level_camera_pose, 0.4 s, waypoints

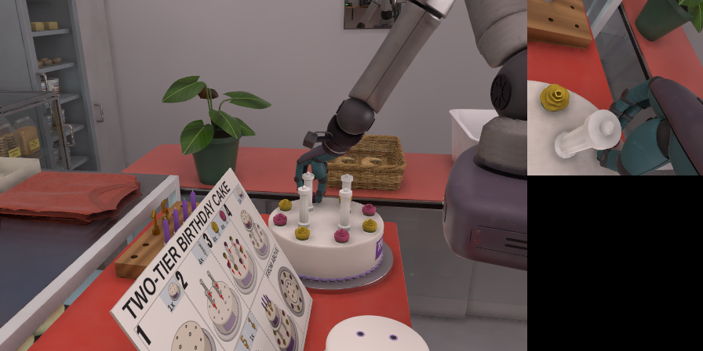R 105 429 1030, 0 100 0, -60 0 80, 27, tips 15 23 124, 23 66 125, 6 65 126, -10 43 56, -22 41 51. Base. Camera 539, -1 35 94, 100 2 0
R526607507500600500440500580027t500500500i500500500m500500500r500500500l500500500 B500500500

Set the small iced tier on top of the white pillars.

R526600507499600500439499579040t500496500i500508500m500509500r500499504l501497505
